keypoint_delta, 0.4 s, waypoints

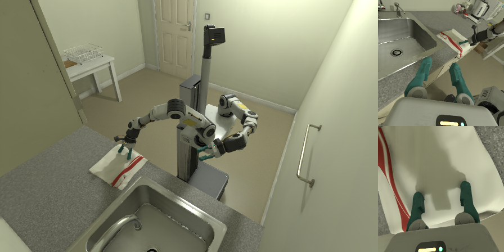R -367 911 777, -36 81 -46, -78 0 62, 72. L 83 724 628, -93 35 -13, -16 -4 99, 36. Camera 1837, 2 65 76, 100 -3 0

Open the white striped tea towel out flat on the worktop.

R487502480496501502503501497 L500500500
